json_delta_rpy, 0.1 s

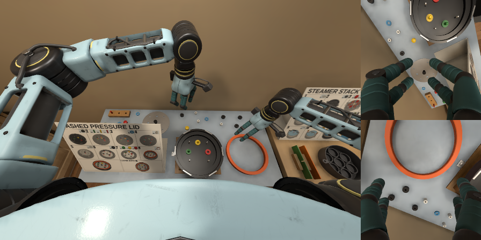R 363 -336 154, 0 0 -100, -48 88 0, 112, tips 19 -66 131, 19 66 131, -19 66 131, -19 -66 131. L 418 -15 305, -1 0 -100, -88 48 0, 25, tips 19 21 131, 19 -20 131, -19 -21 131, -19 20 131. Base. Head 0 60. Camera 120 -2 682, 49 0 -87, 0 -100 0

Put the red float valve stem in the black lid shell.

{"left": {"position": {"x": 2.3, "y": 6.7, "z": -3.5}}}
